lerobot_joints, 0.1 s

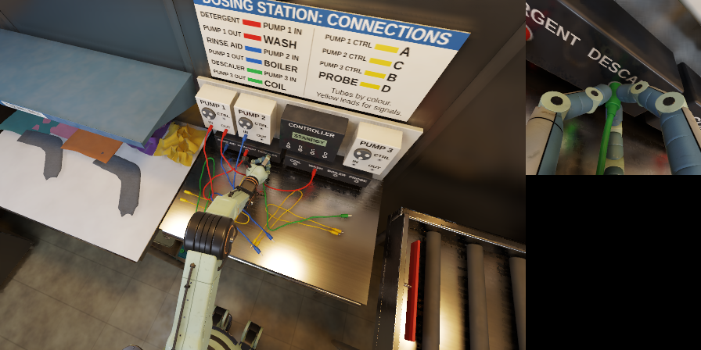R joints -10 46 93 16 -40 73, 749 92 967, 95 -1 -31, 3 -99 12, 8, tips 0 -11 146, 10 6 145, -12 8 146. Torso joints 280. Base. Camera 199 -141 1909, 44 20 -88, 38 -93 -2
{"j1.pos": -9.8, "j2.pos": 46.5, "j3.pos": 93.3, "j4.pos": 15.7, "j5.pos": -40.0, "j6.pos": 72.7, "grip.pos": 6, "thumb_x.pos": 0.0, "thumb_y.pos": -10.7, "thumb_z.pos": 145.7, "index_x.pos": 10.0, "index_y.pos": 6.3, "index_z.pos": 145.3, "middle_x.pos": -11.5, "middle_y.pos": 7.7, "middle_z.pos": 146.1, "t1.pos": 280.0, "forward.pos": 0.0, "left.pos": 0.0, "turn_left.pos": 0.0}

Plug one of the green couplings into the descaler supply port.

{"j1.pos": -9.7, "j2.pos": 46.4, "j3.pos": 93.4, "j4.pos": 15.5, "j5.pos": -40.0, "j6.pos": 72.9, "grip.pos": 7, "thumb_x.pos": 0.0, "thumb_y.pos": 6.3, "thumb_z.pos": 136.7, "index_x.pos": -10.0, "index_y.pos": -5.7, "index_z.pos": 131.3, "middle_x.pos": 10.5, "middle_y.pos": -6.3, "middle_z.pos": 131.1, "t1.pos": 280.0, "forward.pos": 0.0, "left.pos": 0.0, "turn_left.pos": 0.0}
